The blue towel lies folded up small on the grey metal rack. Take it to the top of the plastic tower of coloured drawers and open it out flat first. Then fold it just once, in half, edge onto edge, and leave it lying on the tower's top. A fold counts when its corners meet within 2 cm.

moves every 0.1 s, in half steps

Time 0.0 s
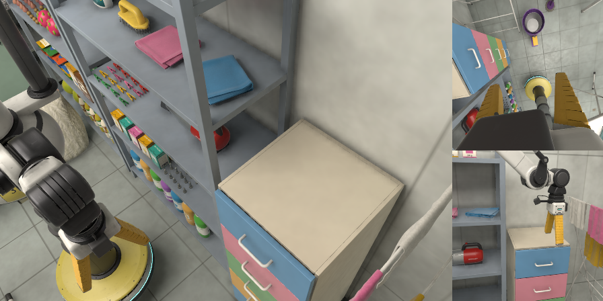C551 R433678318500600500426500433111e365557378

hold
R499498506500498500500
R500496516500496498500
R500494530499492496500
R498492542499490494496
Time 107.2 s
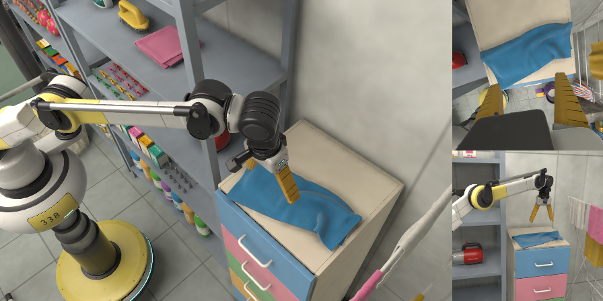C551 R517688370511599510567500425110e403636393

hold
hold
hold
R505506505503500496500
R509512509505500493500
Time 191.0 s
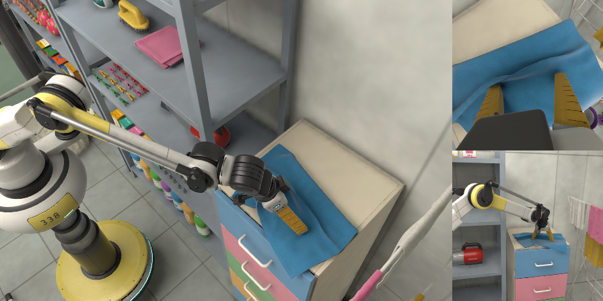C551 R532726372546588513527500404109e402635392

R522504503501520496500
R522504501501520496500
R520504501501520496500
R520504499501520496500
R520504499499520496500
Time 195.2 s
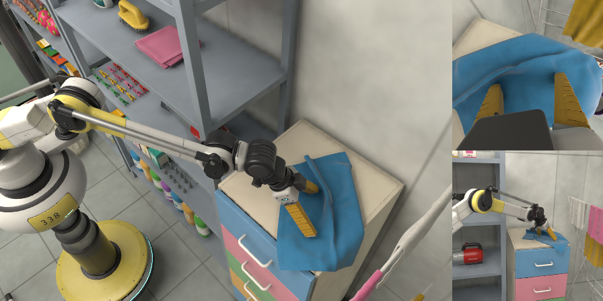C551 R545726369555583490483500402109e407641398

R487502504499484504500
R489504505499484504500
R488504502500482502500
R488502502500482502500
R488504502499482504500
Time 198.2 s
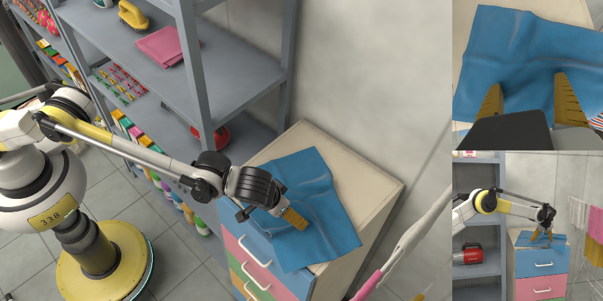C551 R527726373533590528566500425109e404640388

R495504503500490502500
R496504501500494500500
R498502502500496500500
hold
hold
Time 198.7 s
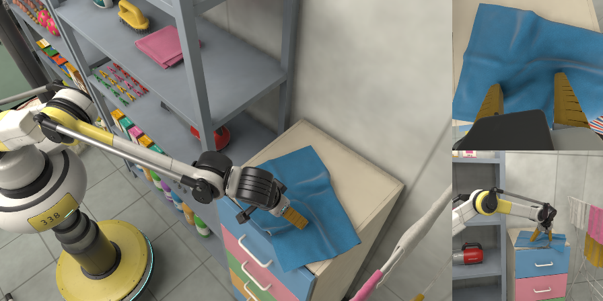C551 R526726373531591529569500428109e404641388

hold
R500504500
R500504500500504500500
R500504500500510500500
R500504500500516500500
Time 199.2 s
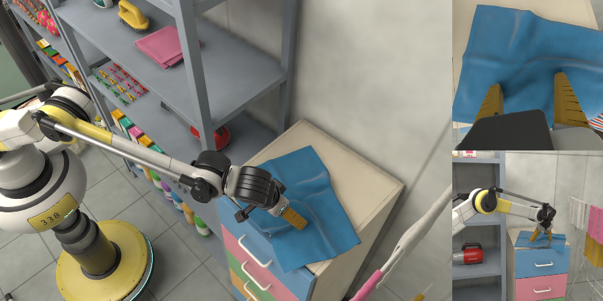C551 R526726373532591528566500424109e404640388

R498502500500522500500
R498504502500524500500
R500504502500524500500
R500502500500524500500
R500504500500522500500
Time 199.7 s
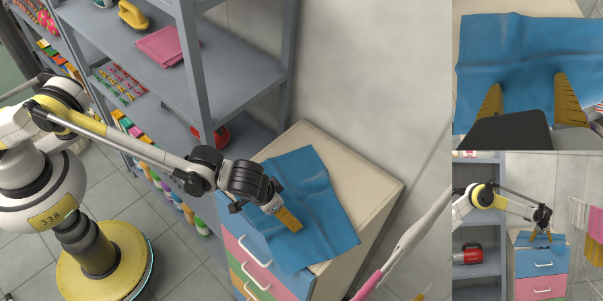C551 R525726373537590521548500412109e402634390

R498504502500518500500
R500502502500514500500
hold
hold
hold
R500498500
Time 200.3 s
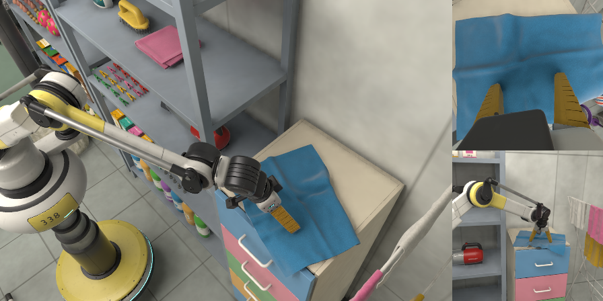C551 R525726373539590518541500409109e401632392

R500488500
R500472500
R500450500498500502500
R500434500497498506500
R500428502494496511500
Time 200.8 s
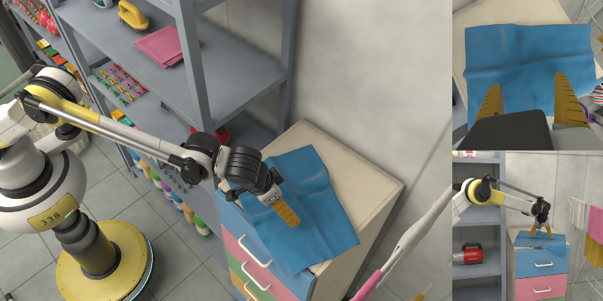C551 R525717373537592517542500409108e399629392

R502430502492496513500
R501432506492496515500
R501432508492494515500
R501442508492494513500
R499460506495496509500
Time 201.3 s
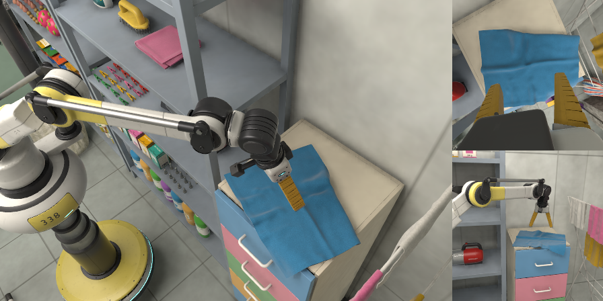C551 R525699374523597512546500411108e402633395

R499480504
hold
hold
hold
hold
R511506506503502496500
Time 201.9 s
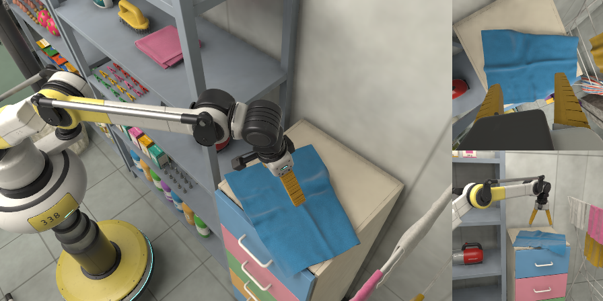C551 R525696375521597511547500412108e403634395

R521514509505502493497
R532524514506504487507
R540530518509504481490
R542534520509504479496
R540536516509506481492
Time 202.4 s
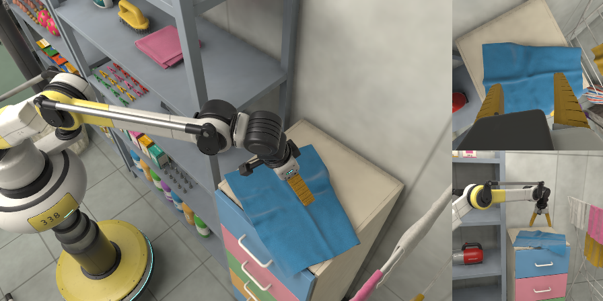C551 R534702378534593516544499410105e404636395

R538540517511506481500
R536540517511504481493
R534540515509504479500
R533542512509506479496
R529544512509504481500
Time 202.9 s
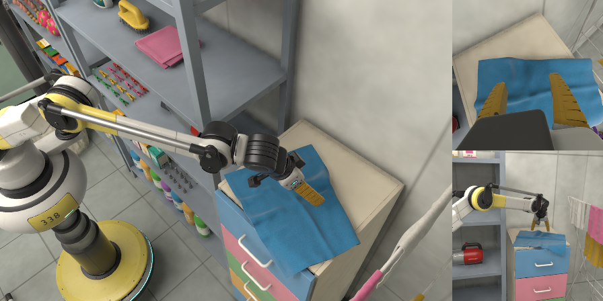C551 R543712382549585521540499408091e405638395

R527542512508502483500
R521536507506502487500
R514526504503502490500
R508514503
R502504502502500498503
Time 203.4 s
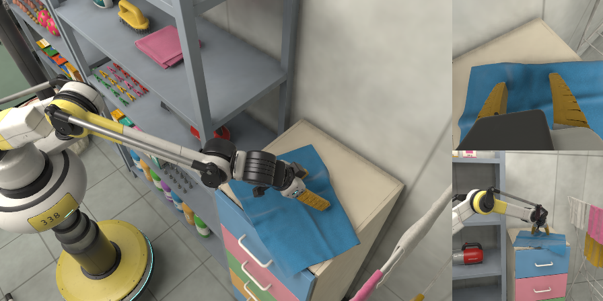C551 R548722385560576524537500407090e407642394

R500500500
hold
hold
R500500500500500502503
R500500500500500500503
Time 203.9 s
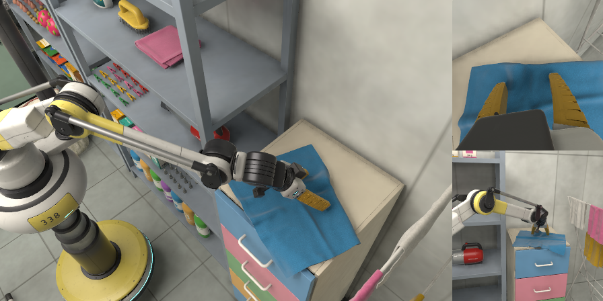C551 R548722384560576524537500407090e407642394

R500500500500500500503
R500500500500500500503
R500500500500500500495
hold
hold
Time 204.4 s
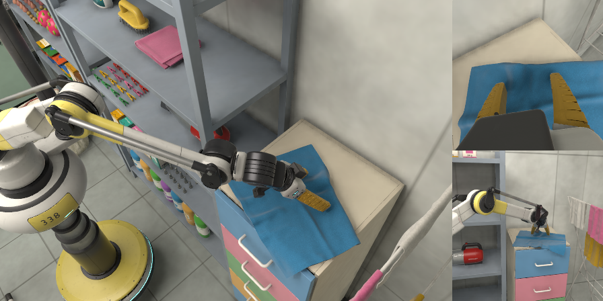C551 R548722384560576524537500407090e407642394

R500500500500500500505
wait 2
R500502500
R500506502
R502510502
R502512500
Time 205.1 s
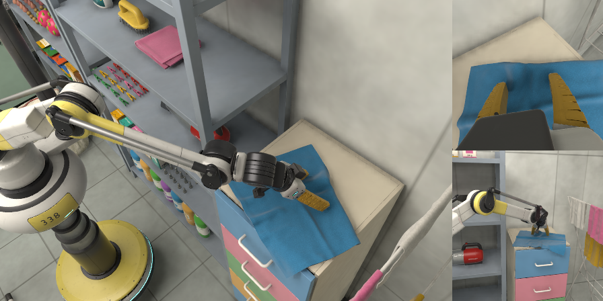C551 R548723385560576524537500407089e407643394

R500512498
R498512500
R500512500
R502512500
R500500500
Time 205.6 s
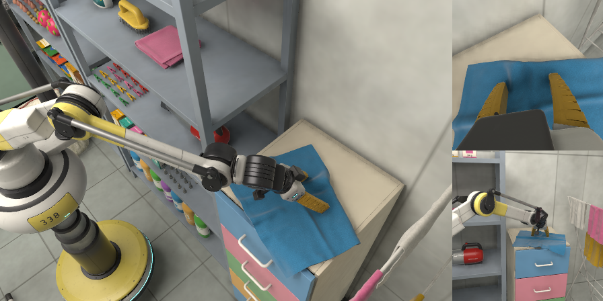C551 R548725385560576524537500407089e407644394

hold
R502502500
hold
hold
hold
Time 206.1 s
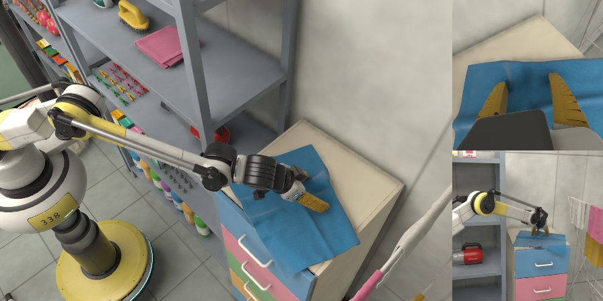C551 R548725385560576524537500407089e407644394

R504492503500502498500
R506484503501504496500
R510478503501506496500
R514476504503508494500
R519484507503508490500
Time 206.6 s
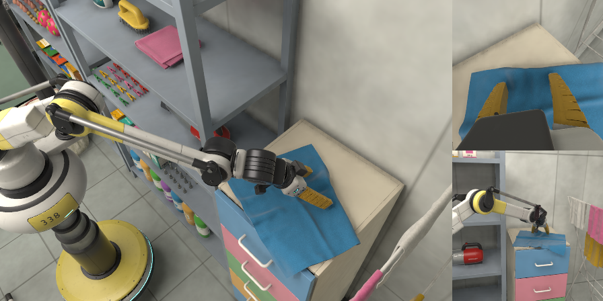C551 R551720386564574522533500405089e407642395

R523494507504508488500
R529500508504510488500
R531502510504510488500
R527504510503508490500
R519504509501506492500
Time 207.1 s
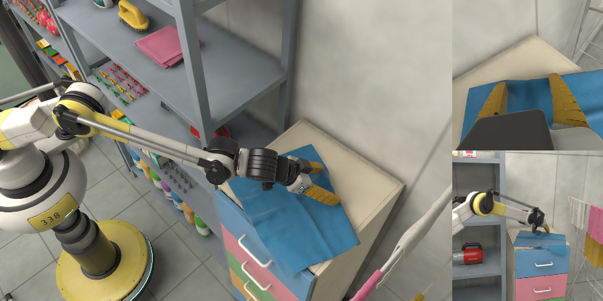C551 R558721388572567519525500403089e408644397

R512502504501504496500
hold
hold
hold
R500502500
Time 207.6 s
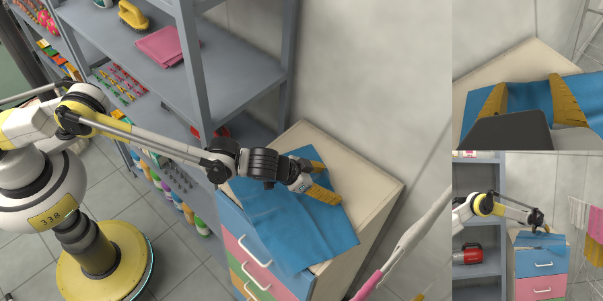C551 R559721388573566518524500403089e409645397

R500504500
R500508500
R500510502
R500512500
R500512500
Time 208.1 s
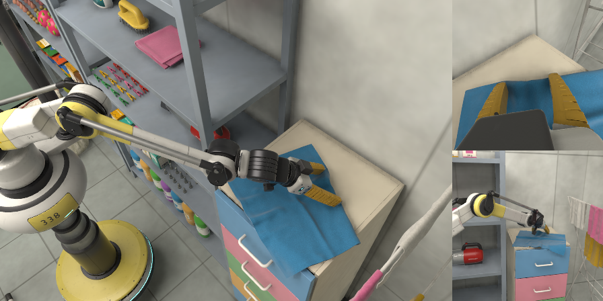C551 R559723388573566518524500403089e409646397

R500512500
R500512500
R502512500
R500500500
hold
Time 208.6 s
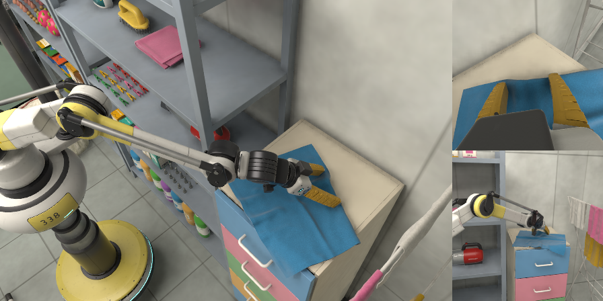C551 R559724388573566518524499403089e409647397

hold
hold
hold
hold
R502500500500500500510
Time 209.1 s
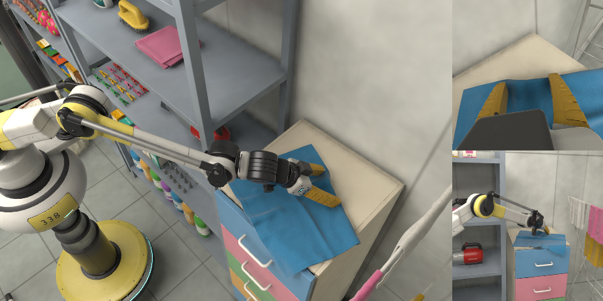C551 R559724388573566518524500403089e409647397

R502502500
hold
hold
R500502498502500500511
hold
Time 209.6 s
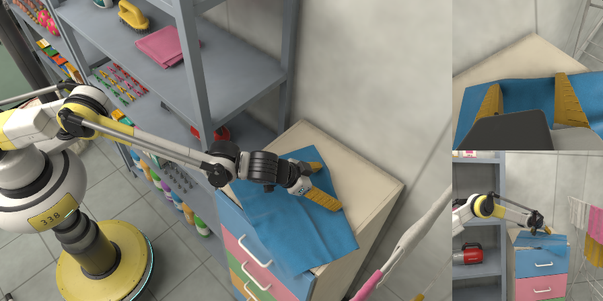C551 R559724388573566518524500403111e410647397

R500502498
R502502500
hold
R500502500
hold
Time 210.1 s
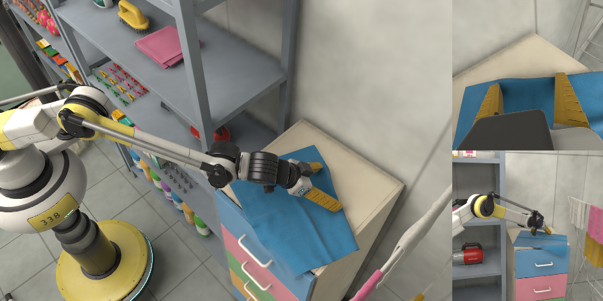C551 R559725388573566518524500403111e410648397

hold
hold
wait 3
R502502502
R501502506500498500500
R503502510500494500500
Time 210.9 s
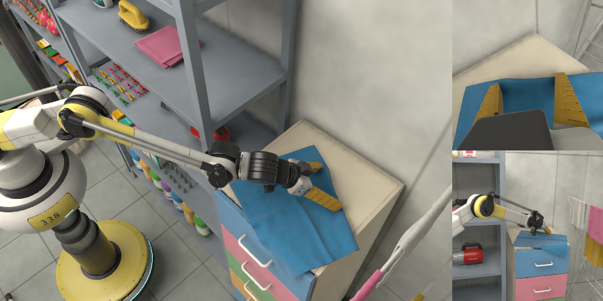C551 R559725389573566519525499403111e410648397

R504502517502492500500
R505502521502492500500
R505502525500490500500
R504504527500488500500
R506504529502486500500
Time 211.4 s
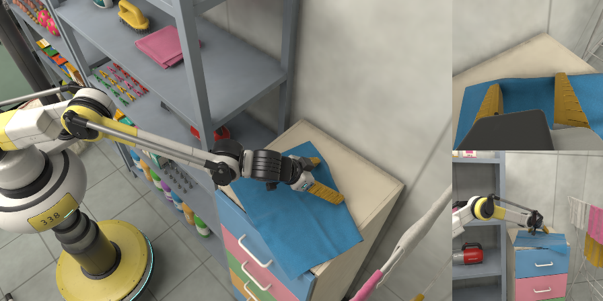C551 R560725394571566525534499406111e411650398

R506502529502486500500
R506502531502486500500
R506504529502486500500
R504504529502486500500
R504502529502486500500
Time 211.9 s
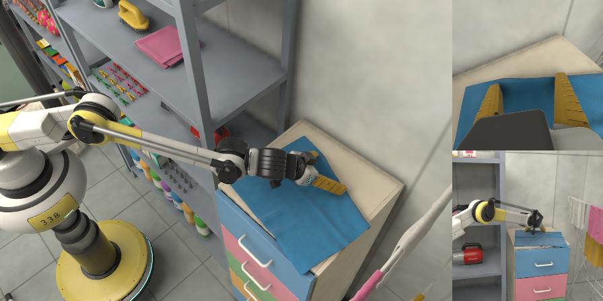C551 R561725402568566533545499411111e412655399

R506504531502486498500
R506504529502486498500
R504502529504486501500
R504504527504486501500
R503504523502488498500
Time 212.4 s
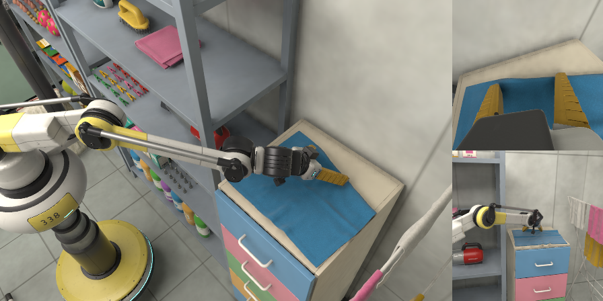C551 R563725409564565542555499417111e414661399

R502504518502492500500
R502504514502494500500
R503504510
hold
R502504502502498500500
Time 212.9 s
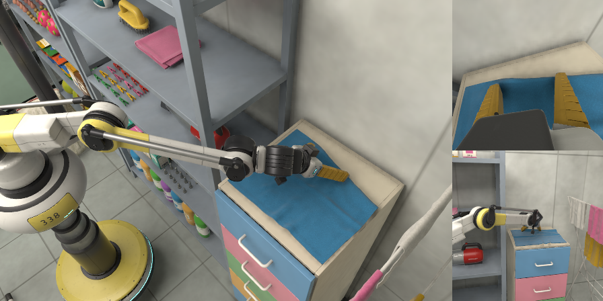C551 R563725411563564544558499419111e414663400

hold
hold
R498492500
R496480497
R491470493
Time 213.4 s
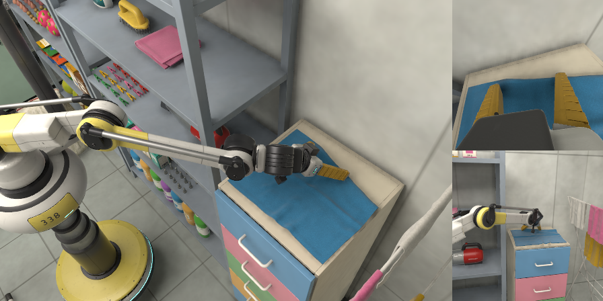C551 R562722411562564545559499419111e414662400

R486460486500500502500
R477458475497500510500
R468458465492500515500
R461462456487500518500
R458464450487500518500
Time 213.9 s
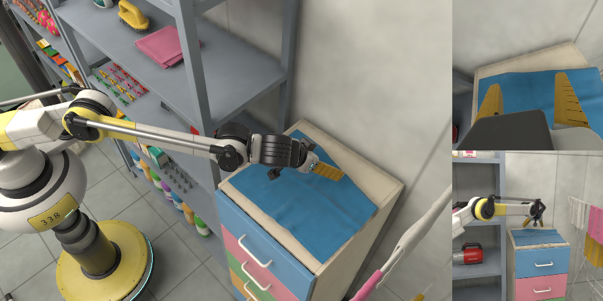C551 R554712402555573540558501419111e411651398

R455466445487500520500
R453472443487500520500
R455474445485500520500
R455476447485500520500
R462480454487500518500
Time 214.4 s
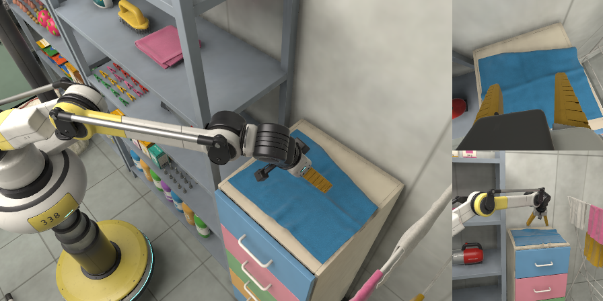C551 R542704388541586530558501419111e408644395

R469484461490500515500
R479490473492498511500
R486494482493500509500
R493498491
hold
